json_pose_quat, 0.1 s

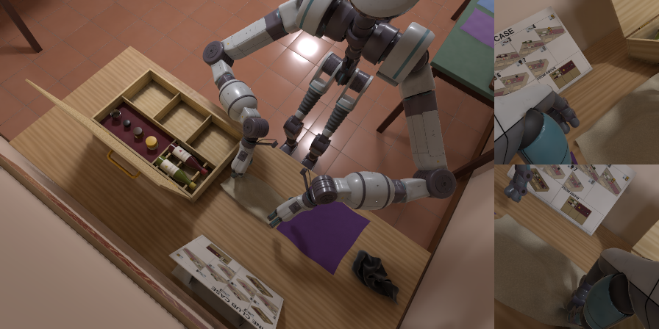R 672 -94 850, 1 0 -100, 100 7 1, 0, tips 21 49 154, 30 61 154, 6 62 155. L 730 153 903, -4 -13 -99, -96 26 1, 70, tips 21 -13 153, 29 -103 155, 6 -103 155. Base. Camera 1156 166 2197, -36 -18 -91, -59 80 8
{"right": {"position": [0.672, -0.094, 0.850], "rotation": [0.003, 0.683, 0.731, 0.005], "gripper": 0.000, "thumb": [0.021, 0.049, 0.154], "index": [0.030, 0.061, 0.154], "middle": [0.006, 0.062, 0.155]}, "left": {"position": [0.730, 0.153, 0.903], "rotation": [0.055, 0.606, -0.793, 0.039], "gripper": 0.070, "thumb": [0.021, -0.013, 0.153], "index": [0.029, -0.103, 0.155], "middle": [0.006, -0.103, 0.155]}, "base": [0.000, 0.000, 0.000]}

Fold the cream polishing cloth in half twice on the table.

{"right": {"position": [0.672, -0.095, 0.857], "rotation": [0.003, 0.683, 0.730, 0.005], "thumb": [0.023, 0.064, 0.149], "index": [0.029, 0.053, 0.151], "middle": [0.007, 0.057, 0.152]}, "left": {"position": [0.730, 0.153, 0.902], "thumb": [0.021, -0.012, 0.153], "index": [0.030, -0.104, 0.155], "middle": [0.006, -0.104, 0.155]}}
